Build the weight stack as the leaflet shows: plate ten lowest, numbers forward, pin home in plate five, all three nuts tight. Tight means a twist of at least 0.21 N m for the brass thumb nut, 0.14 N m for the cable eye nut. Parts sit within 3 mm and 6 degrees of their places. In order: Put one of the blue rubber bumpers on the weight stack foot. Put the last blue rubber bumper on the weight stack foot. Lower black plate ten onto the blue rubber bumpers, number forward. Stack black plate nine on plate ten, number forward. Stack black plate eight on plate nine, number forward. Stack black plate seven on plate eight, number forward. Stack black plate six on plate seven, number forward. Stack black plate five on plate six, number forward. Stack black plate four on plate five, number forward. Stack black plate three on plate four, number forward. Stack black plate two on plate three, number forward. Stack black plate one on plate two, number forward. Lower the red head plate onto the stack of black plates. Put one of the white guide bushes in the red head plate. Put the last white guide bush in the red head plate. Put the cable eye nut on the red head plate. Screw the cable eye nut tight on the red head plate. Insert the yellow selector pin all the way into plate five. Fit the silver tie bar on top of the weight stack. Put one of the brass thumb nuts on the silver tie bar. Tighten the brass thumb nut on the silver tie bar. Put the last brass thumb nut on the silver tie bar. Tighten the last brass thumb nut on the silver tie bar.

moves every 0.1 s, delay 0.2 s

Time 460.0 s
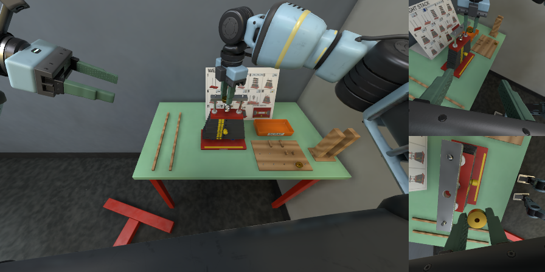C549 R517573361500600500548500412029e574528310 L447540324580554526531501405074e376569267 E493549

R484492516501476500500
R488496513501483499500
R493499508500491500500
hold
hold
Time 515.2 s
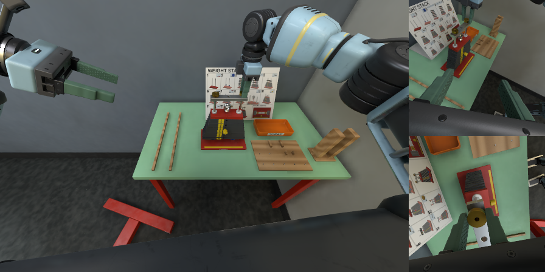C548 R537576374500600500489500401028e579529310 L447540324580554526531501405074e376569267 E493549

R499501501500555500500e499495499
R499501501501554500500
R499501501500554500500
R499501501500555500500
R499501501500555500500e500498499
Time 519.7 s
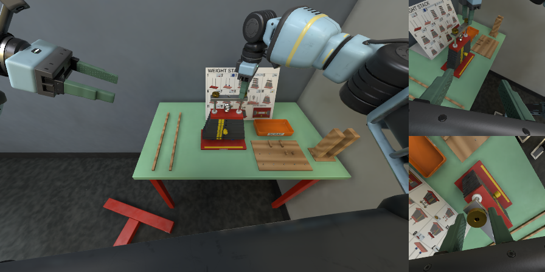C549 R537576374500600500464500407037e579529309 L447541324580554526531501405074e376569267 E493549

R500500501501445500500e500500501
R500500500501445500500
R500499500500446500500
R500500500500446500500
R500501500500445500500e500500500
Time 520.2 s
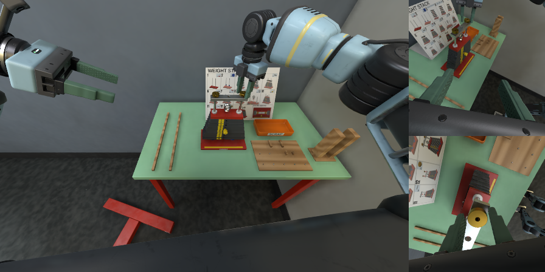C549 R537576374500600500562500422037e579530310 L447540324580554526531501405074e376569267 E493549

R501500500500445500500
R500499500500448500500
R500501500500457500500
R500500500500469500500e501498499
R500500500500483500500
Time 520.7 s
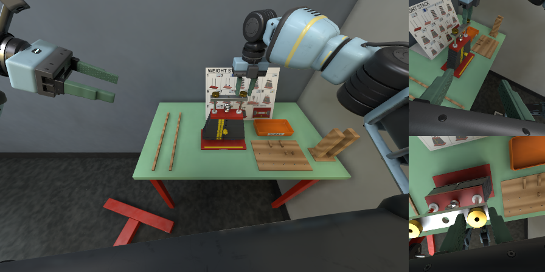C549 R537576374500600500599500511037e579531310 L447541324580554526531501405074e376569267 E493549

R500500500500494500463
hold
hold
R500501500500501500500
R500501500500503500500
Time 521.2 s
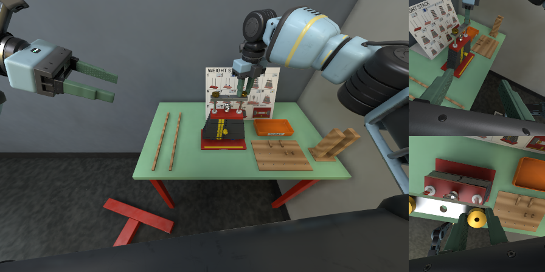C549 R537576374500600500592500540028e579530310 L447540324580554526531501405074e376569267 E493549

R500501500500512500500
R500501500500523500500
R500501500500538500500
R500501500500549500500e500498500
R500501500500554500500
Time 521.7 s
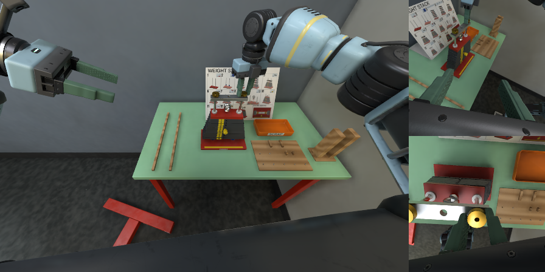C549 R537576374500600500597500523028e579530310 L447540324580554526531501405074e376569267 E493549

R499501500500555500500
R499501500500554500500e500499500
R499501501500554500500
R499501501500555500500
R499501501500555500500e499498500
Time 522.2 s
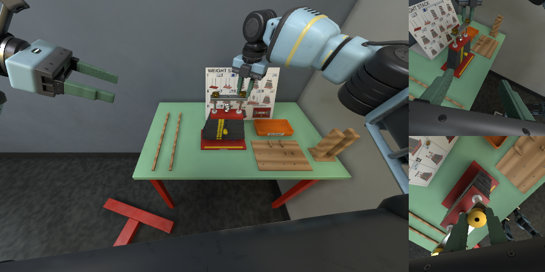C548 R537576374500600500573500432028e579530310 L447540324580554526531501405074e376569267 E493549

R499501500500554500500
R499501500500554500500
R499501500500555500500e499497500
R499501501500555500500
R499501501500555500500
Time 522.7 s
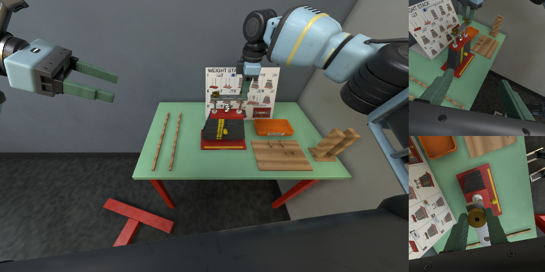C549 R537576373500600500480500402028e579529309 L447540324580554526531501405074e376569267 E493549

R499501501500555500500e499497500
R499501501500554500500
R499501501500554500500
R499501501500555500500e498497500
R499501502500555500500
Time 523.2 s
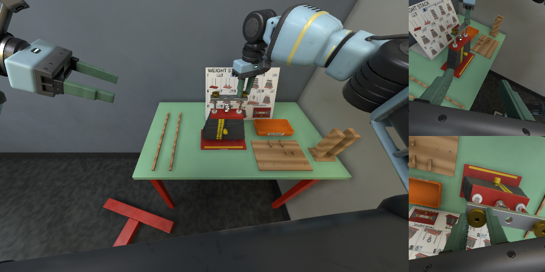C548 R537576373500600500406500467028e579528309 L447540324580554526531501405074e376569267 E493549

R499501501500555500500
R499501501500555500500e499498500
R499502501500554500500
R500502501500554500500
R500502501500555500500e500496499
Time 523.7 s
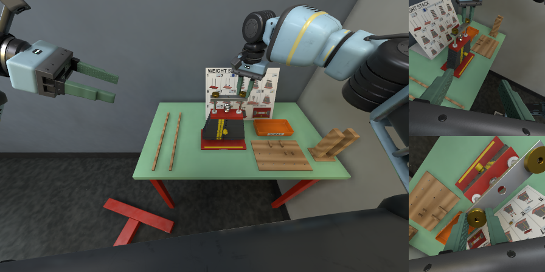C548 R537576374500600500423500564028e579527309 L447541324580554526531501405074e376569267 E493549

R500502501500555500500
R500502501500554500500
R500502501500552500500
R500501500500544500500e499495500
R500501500500532500500
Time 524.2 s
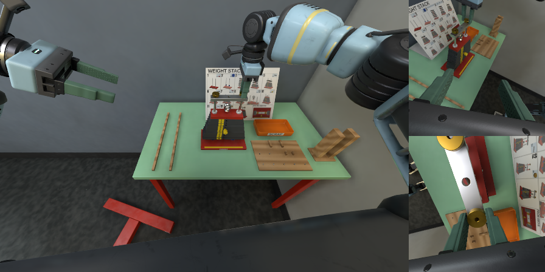C548 R537576374500600500515500599028e579526309 L447541324580554526531501405074e376569267 E493549

R500501500500517500500
hold
hold
R500501500500499500514
R500501500500499500509
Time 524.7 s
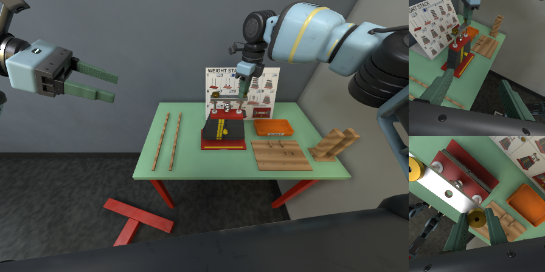C549 R537576374500600500560500580028e578524309 L447541324580554526531501405074e376569267 E493549

hold
hold
R500500500500498500500
R500500500500489500500
R500500500500477500500
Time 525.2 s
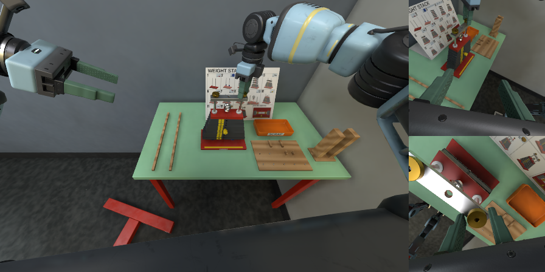C549 R537577374500600500560500580037e579524309 L447540324580554526531501405074e376569267 E493549

R500500500500462500500
R500499500500451500500
R501500500500446500500e500502501
R500500500500445500500
R500500500500446500500
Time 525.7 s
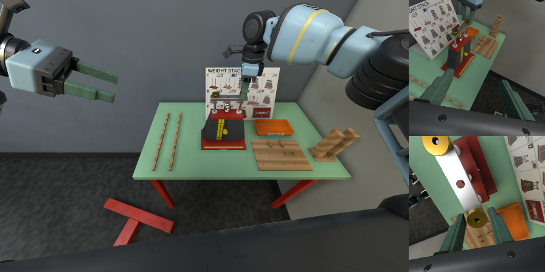C549 R537576374500600500510500599037e579526309 L447540324580554526531501405074e376569267 E493549

R500500500500446500500e500501500
R500501500500446500500
R500500500500445500500
R500500500500445500500e500501500
R500500500500445500500
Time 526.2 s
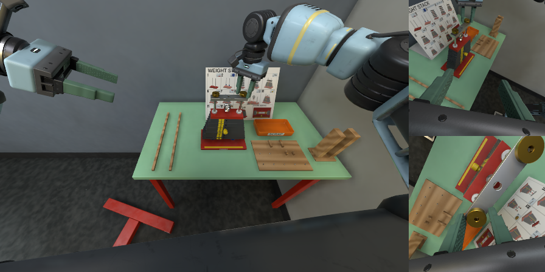C549 R537576373500600500420500560037e579527309 L447540324580554526531501405074e376569267 E493549

R499500500500446500500
R500501500500446500500
R500500500500445500500e500500500
R500500500500445500500
R500500500500446500500
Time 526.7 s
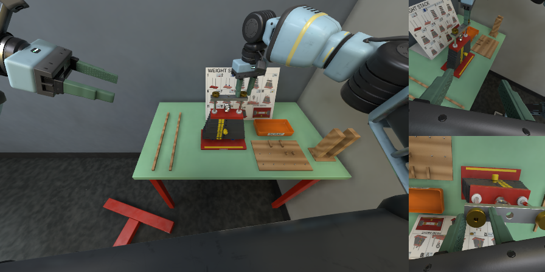C549 R537576373500600500407500463037e579529309 L447540324580554526531501405074e376569267 E493549

R500501500500446500500e500501500
R500500500500445500500
R500499500501445500500
R500500500500446500500
R501500500500446500500e501500500
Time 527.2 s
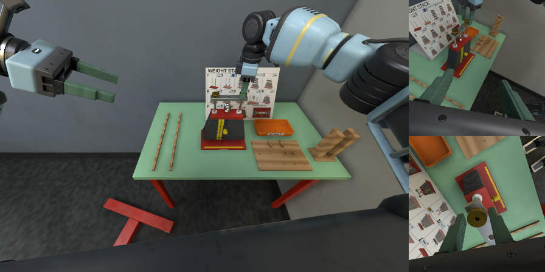C549 R537576374500600500484500401037e579529310 L447541324580554526531501405074e376569267 E493549

R500500500500445500500
R500500500500445500500
R500500500500445500500e500500500
R500501500500446500500
R500499500500446500500
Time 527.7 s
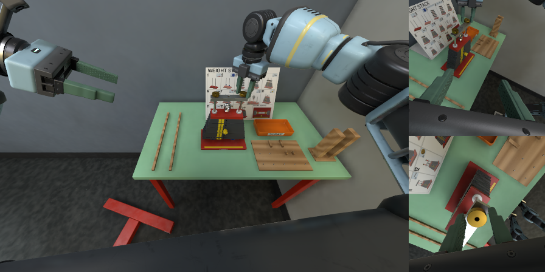C549 R537576373500600500570500428037e579530310 L447540324580554526531501405074e376569267 E493549

R499500500500447500500
R500500500500457500500e500499500
R500500500500469500500
R500500500500483500500
R500501500500495500463
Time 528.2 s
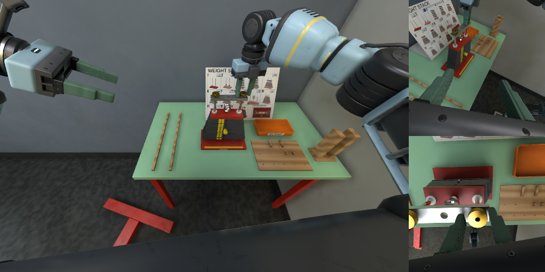C549 R537576373500600500597500525037e579531310 L447540324580554526531501405074e376569267 E493549

hold
hold
hold
R499500500500502500500
R499500499500511500500
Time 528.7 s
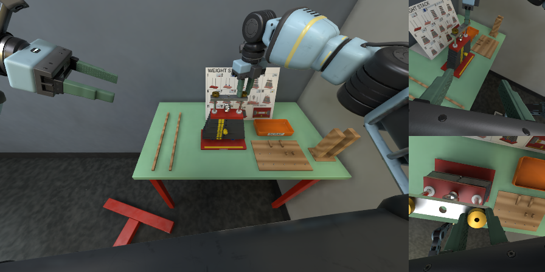C549 R537576373500600500592500539028e579531310 L447540324580554526531501405074e376569267 E493549

R499500499500523501500
R499500499500538500500
R499500499500549500500e500497499
R499500500500554500500
R499501499500555500500
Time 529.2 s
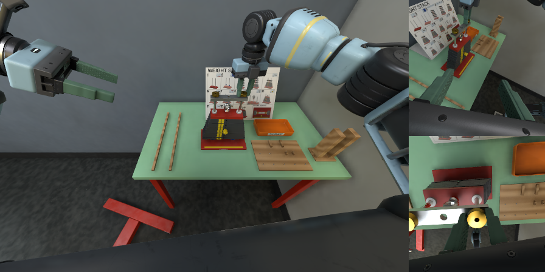C549 R537576373500600500600500507028e579531310 L447540324580554526531501405074e376569267 E493549

R499501499500555500500e500497500
R499500499500555500500
R499501500500555500500
R499501500500555500500
R499501500500556500500e499498500
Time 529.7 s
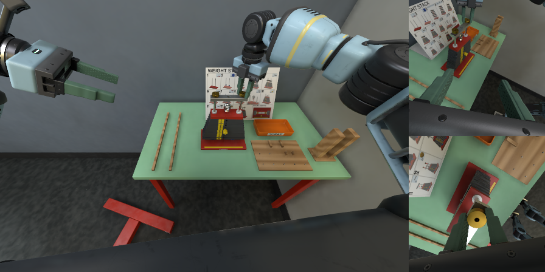C549 R537577374500600500558500419028e579530310 L447541324580554526531501405074e376569267 E493549

R499501500500555500500
R499500500500554500500
R499500500500554500500e500496499
R499500500500555500500
R499500500500555500500
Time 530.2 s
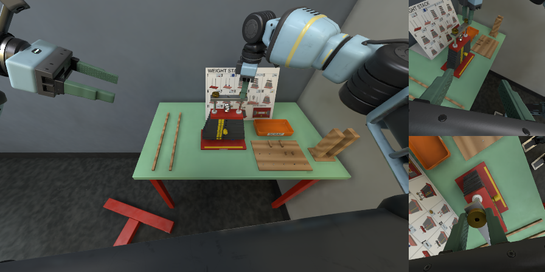C549 R537577373500600500460500408028e579530310 L447541324580554526531501405074e376569267 E493549

R499501501500555500500
R499501501500555500500e499496499
R499501501500554500500
R499501501500554500500
R500501501500555500500
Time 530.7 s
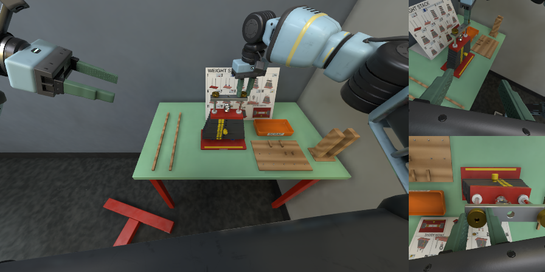C548 R537577373500600500401500487028e579528309 L447540324580554526531501405074e376569267 E493549

R500501501500555500500e500496499
R500501500500555500500
R500501500500555500500
R500501500500554500500
R500501501500554500500e499498500
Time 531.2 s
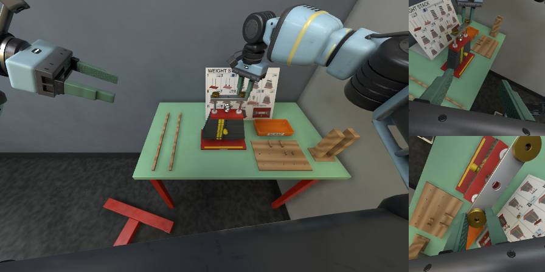C548 R537577374499600500438500578028e579527309 L447541324580554526531501405074e376569267 E493549

R500501501500555500500
R500501500500553500500
R500500500500543500500e500495499
R500500500500531500500
R500500500500517500500
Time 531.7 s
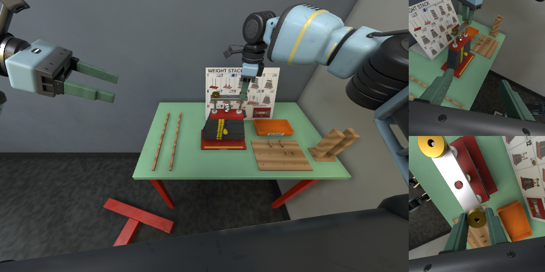C548 R537577374500600500525500597028e579526309 L447540324580554526531501405074e376569267 E493549

hold
hold
R500500500500500500514
R500500500500500500509
hold
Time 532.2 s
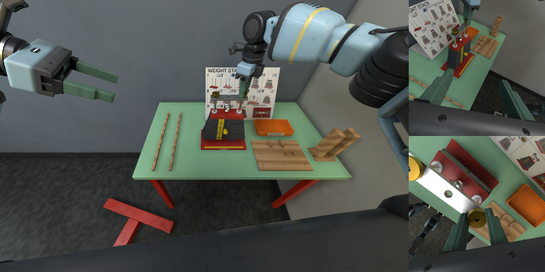C549 R537576373500600500560500580028e579524308 L447540324580554526531501405074e376569267 E493549

hold
R500500500500498500500
R500500500500489500500
R500500500500477500500
R500500500500462500500
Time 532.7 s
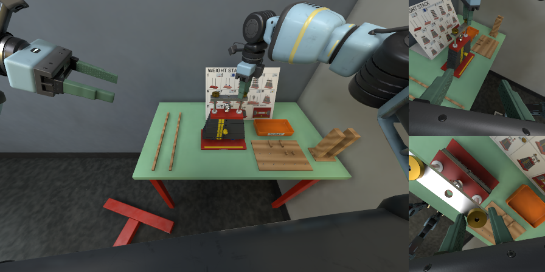C549 R537576373500600500557500582037e579524309 L447540324580554526531501405074e376569267 E493549

R500500500500451500500e499501501
R501500500500446500500
R500499500500446500500
R500501499500446499500
R500500500500445500500e500501500
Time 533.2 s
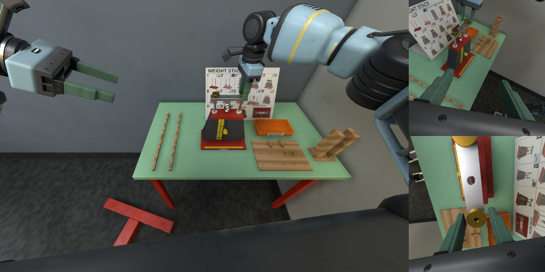C549 R537577374499600500479500598037e579526309 L447540324580554526531501405074e376569267 E493549

R501500500500445500500
R500499500500446500500
R500501500500446500500e499501501
R500500501500445500500
R500500500500445500500
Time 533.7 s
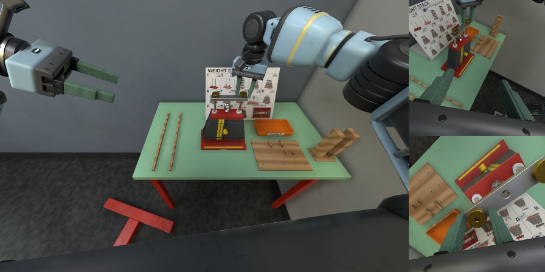C549 R537577373500600500406500533037e579528309 L447540324580554526531501405074e376569267 E493549

R499500500500445500500
R500500500500445500500e500501500
R500500500500446499500
R500500500500446500500
R500500499500445500500e501501500
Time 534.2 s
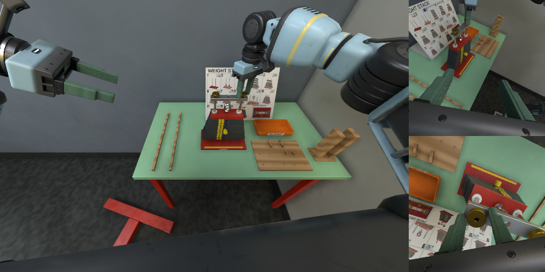C549 R537577373500600500417500444037e579529309 L447540324580554526531501405074e376569267 E493549

R500500500500445500500
R500500500500446500500
R500501500500446500500e501501500
R500500501500445500500
R500500500500445500500
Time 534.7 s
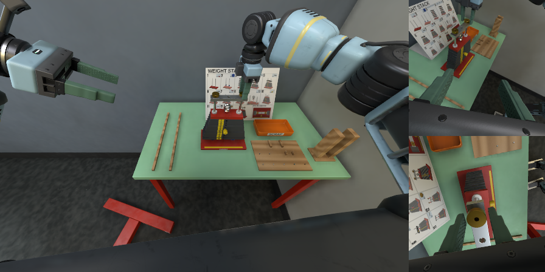C548 R537577373500600500515500401037e579530310 L447541324580554526531501405074e376569267 E493549

R500499500500446500500e501501499
R500500500500446500500
R500500500500445500500
R500501500500445500500e501499499
R500500500500448500500
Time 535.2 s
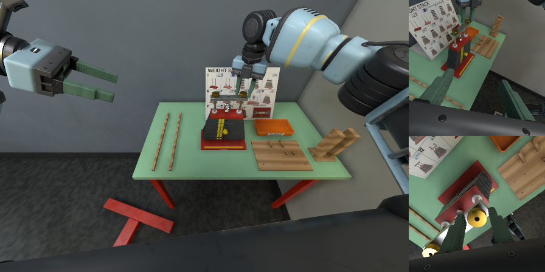C549 R537576373500600500592500462037e579530310 L447540324580554526531501405074e376569267 E493549

R500499500500457500500
R500501500500469500500
R500500501500483501500
R500500500500494501463
hold
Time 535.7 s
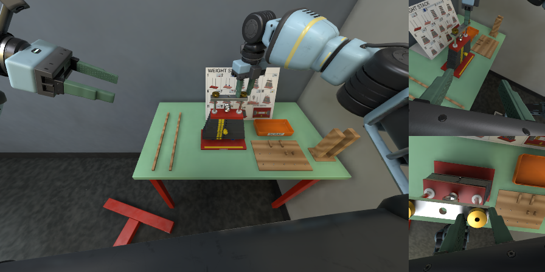C549 R537577374500600500593500538037e579531310 L447540324580554526531501405074e376569267 E493549

hold
hold
R500500500500503500500
R500500500500512500500
R500500500500523500500
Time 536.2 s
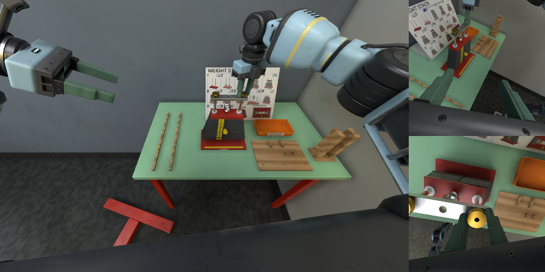C549 R537577374500600500592500540028e579531310 L447540324580554526531501405074e376569267 E493549

R499501500500537500500e499497500
R499501500500548500500
R499501500500553500500
R499501500500554500500e499499501
R499501500500554500500
